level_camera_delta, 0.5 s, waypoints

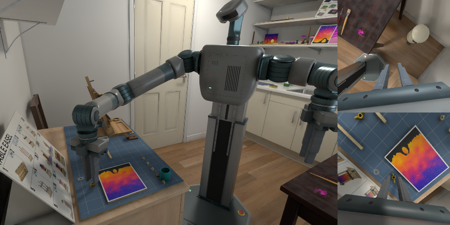R -273 479 608, 0 100 0, 93 0 -37, 25. L 476 307 546, 0 100 0, -27 0 -96, 30. Base. Camera 1324, 2 31 95, 100 -5 0

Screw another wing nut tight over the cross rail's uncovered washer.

R500522500500500501500 L500500500500500500500 B500500500
